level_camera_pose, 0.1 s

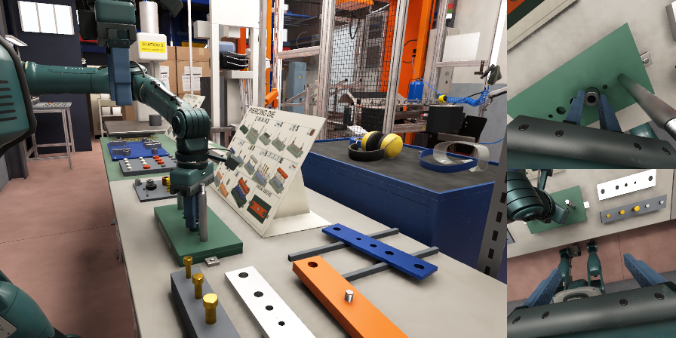R -203 20 508, 0 100 0, 44 0 -90, 110. L -124 289 659, 0 100 0, -31 0 -95, 25. Base. Camera 337, 0 25 97, 100 -1 0
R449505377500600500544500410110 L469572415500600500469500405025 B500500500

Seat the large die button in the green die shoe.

L469573415500600500469500405012
